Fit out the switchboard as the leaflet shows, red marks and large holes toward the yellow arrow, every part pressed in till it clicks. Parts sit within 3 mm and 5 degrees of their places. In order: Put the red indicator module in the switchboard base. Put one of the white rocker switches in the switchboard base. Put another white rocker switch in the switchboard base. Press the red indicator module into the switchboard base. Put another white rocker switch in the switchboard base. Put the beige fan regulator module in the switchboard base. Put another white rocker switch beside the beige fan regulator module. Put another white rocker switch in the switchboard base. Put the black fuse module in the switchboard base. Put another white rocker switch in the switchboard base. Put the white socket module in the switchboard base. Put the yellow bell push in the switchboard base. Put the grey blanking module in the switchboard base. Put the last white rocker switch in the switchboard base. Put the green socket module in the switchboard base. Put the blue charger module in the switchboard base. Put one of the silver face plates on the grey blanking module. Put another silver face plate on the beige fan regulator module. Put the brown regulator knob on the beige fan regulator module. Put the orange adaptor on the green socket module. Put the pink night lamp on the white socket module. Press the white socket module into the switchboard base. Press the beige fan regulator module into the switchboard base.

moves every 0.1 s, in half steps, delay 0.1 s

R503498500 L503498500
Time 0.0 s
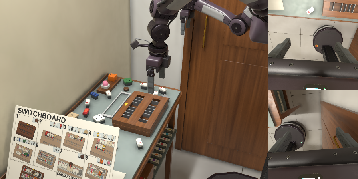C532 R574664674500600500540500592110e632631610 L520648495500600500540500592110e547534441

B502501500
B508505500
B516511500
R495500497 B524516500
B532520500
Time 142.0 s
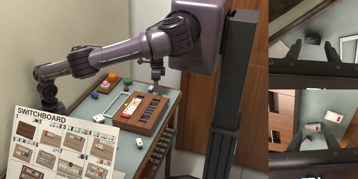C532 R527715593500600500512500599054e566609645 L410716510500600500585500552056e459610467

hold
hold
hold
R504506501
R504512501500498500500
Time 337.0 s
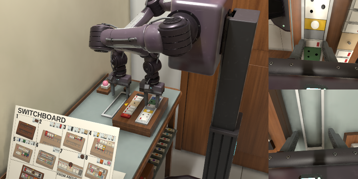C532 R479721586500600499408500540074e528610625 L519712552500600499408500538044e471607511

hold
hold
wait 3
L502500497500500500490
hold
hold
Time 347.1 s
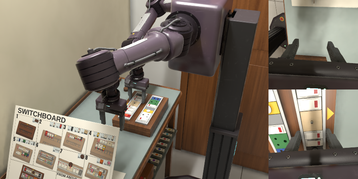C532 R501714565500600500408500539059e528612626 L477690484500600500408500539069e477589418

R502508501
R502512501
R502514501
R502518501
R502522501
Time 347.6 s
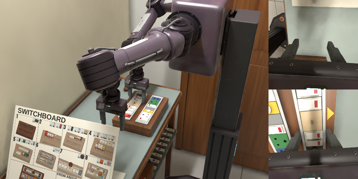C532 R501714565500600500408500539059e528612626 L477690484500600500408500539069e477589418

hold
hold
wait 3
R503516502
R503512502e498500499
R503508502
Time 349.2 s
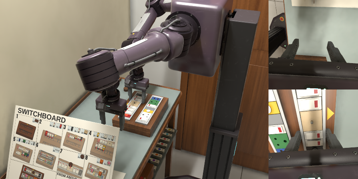C532 R501714565500600500408500539059e528611626 L477690484500600500408500539069e477589418

hold
hold
hold
R502498501500500500514
R502500501500500500507
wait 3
R503498500
R504482501
R502464504
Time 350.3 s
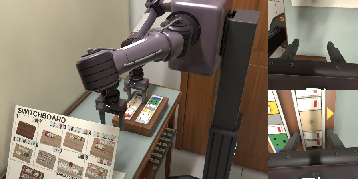C532 R501714565500600500408500539066e528611626 L476690484500600500408500539069e477589418

R496452519
R489452539500500500495
R482472566
R477494584500502500491
R476504591e538480530
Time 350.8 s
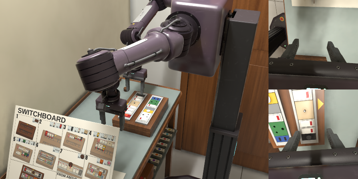C532 R498704576500600500408500539066e535604633 L477690484500600500408500539069e477589418

R478506593500500500488 L502498501e499502502
R476504591
R476504589500500500497
R479512578
R481524568500500500497e503498502
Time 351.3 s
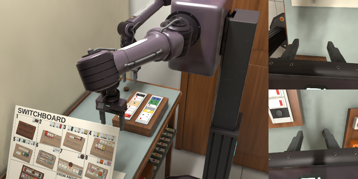C532 R490706601500600499408500540051e543601639 L476690484500600500408500539069e477590418

R482536556
R483542542
R492548521
R499546504
R503528500
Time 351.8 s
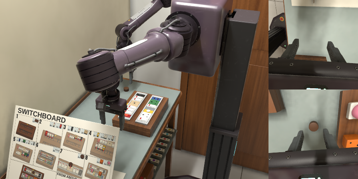C532 R486717612501600499408501540048e541605637 L476690485500600500408500539069e477590418

hold
hold
hold
R503510500
R502520501502502501500
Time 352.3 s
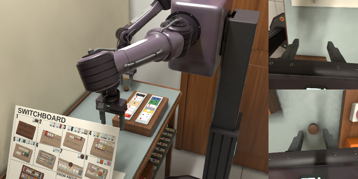C532 R486719612500600499408501540048e541606637 L476690484500600500408500539069e477590418

R502522501
R500518500
R501518498
R502516497
R503508500
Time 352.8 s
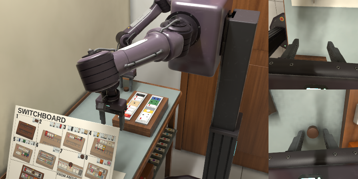C532 R486725612500600500409500541048e539609635 L476690484500600500408500539069e477590418

hold
hold
R503500500499500502460
R501500498499500502460
R503498500500500500460
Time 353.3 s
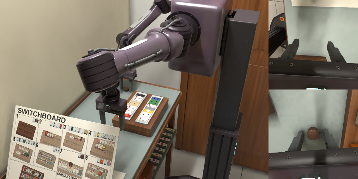C532 R486726612499600500409500541048e540610635 L476690484500600500408500539069e477590418

hold
R502498501500500500462
hold
hold
hold
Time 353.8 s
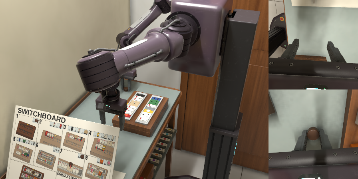C532 R486726612500600500409500541029e540610635 L476690484500600500408500539069e477590418

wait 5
R501472498
R501444498
R504430491e508462513
R509430477
R511438464
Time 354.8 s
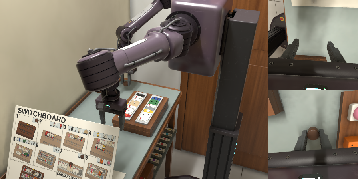C532 R487712609499600500409499541029e543602638 L476690484500600500408500539069e477589418

R514452449
R515470434
R519488425
R519494418e467506481
R518492417
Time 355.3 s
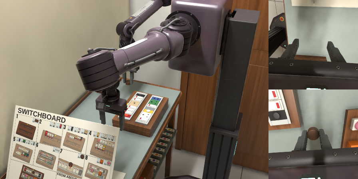C532 R491705591500600500409500541029e539601636 L476690484500600500408500539069e477590418

R518490420
R521492422
R521494422498498499500
R521494422
R517498428
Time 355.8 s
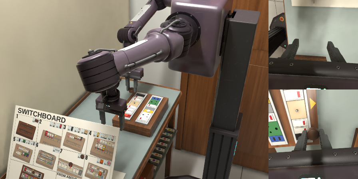C532 R496703569500600499408500540029e529605628 L476690484500600500408500539069e477590417

R514504439
R511508454
R510512468
R509516484e490506486
R505518496
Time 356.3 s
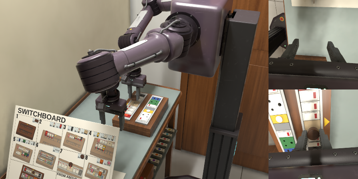C532 R498706558500600500408501540029e523609621 L476690484500600500408500539069e477590418

R502512501
hold
hold
hold
R502502501
R502504501502500501500
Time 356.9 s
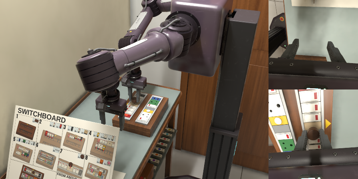C532 R498708558500600499408500540029e523610621 L476690484500600500408500539069e477590418

R504506501
R504506501
R502504501
R502502501
hold
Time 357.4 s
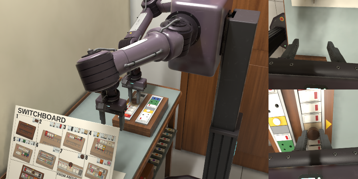C532 R498710558500600500408500540029e523610620 L476690484500600500408500539069e477590418

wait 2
R502502501
R503506500
R503506500
R502506501499500502500
R503506502
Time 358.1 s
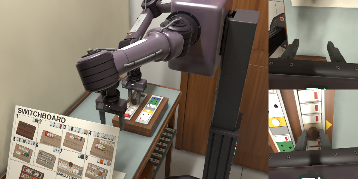C532 R498711558500600500408500540029e523611620 L476690484500600500408500539069e477590418

R503508502
R503510502
R503512502
R504516501
R504520501
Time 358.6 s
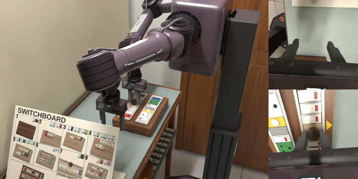C532 R498711558499600500408499540029e523611620 L477690484500600500408500539069e477590418

hold
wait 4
R504516501
R504510501
R504506501
R504502501
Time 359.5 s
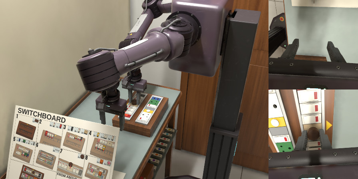C532 R498711558499600500408499540029e523612620 L476690484500600500408500539069e477590418

R504500501
R503498502
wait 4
R503496502
hold
hold
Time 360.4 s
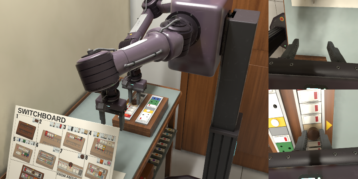C532 R498711558499600500408500540029e523611621 L476690484500600500408500539069e477590418

hold
hold
R502498501
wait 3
R503494500
R503490500
R503486500
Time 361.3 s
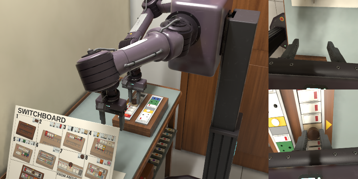C532 R498710558499600500408500540029e523611621 L476690484500600500408500539069e477590418

R502486501
hold
hold
R504498501
hold
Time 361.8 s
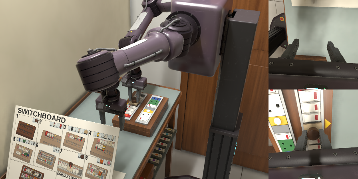C532 R498708558499600500408500540029e523610621 L476690484500600500408500539069e477590418

hold
hold
R502494501501500498500
R502490501
R502488501
R503488500
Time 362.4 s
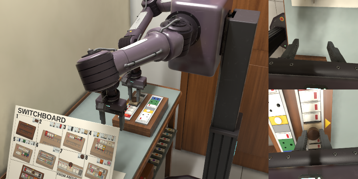C532 R498707558500600500408500540029e523609621 L476690484500600500408500539069e477590418

R503490500
hold
hold
hold
R502502501
R502506501
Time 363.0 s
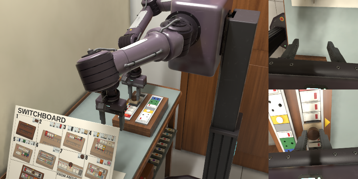C532 R498706558500600500408500540029e523609621 L476690484500600500408500539069e477590418

R504508501
R504508501
R503510500
R503510500
hold
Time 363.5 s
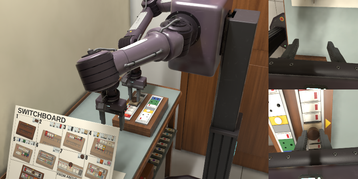C532 R498708558500600500408500540029e523611620 L476690484500600500408500539069e477590418

hold
hold
R503502502
R503506502
R503508502
R502506501
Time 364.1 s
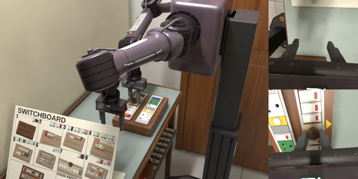C532 R498710558500600500408500540029e523611620 L476690484500600500408500539069e477590418

hold
R503500502
hold
hold
hold
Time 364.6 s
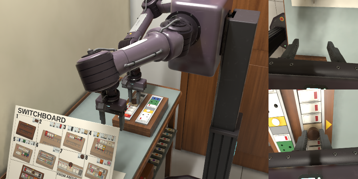C532 R498710558500600500408500540029e523611621 L476690484500600500408500539069e477590418

R503502502
R502504501
R502506501
R503506500
R503506500
R503508500
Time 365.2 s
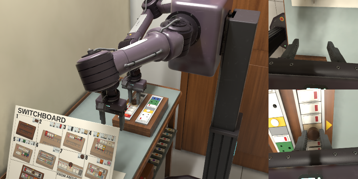C532 R498711558500600500408500540029e523612620 L476690484500600500408500539069e477590418

R503512500
R503514500
R502518501
R502520501e500504497
hold
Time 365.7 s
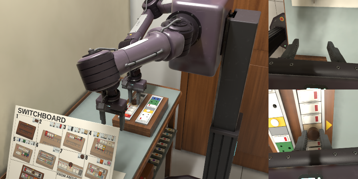C532 R498711558500600500408500540029e523612620 L477690484500600500408500539069e477589418

hold
hold
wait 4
R503514502
R504510501
R502506501
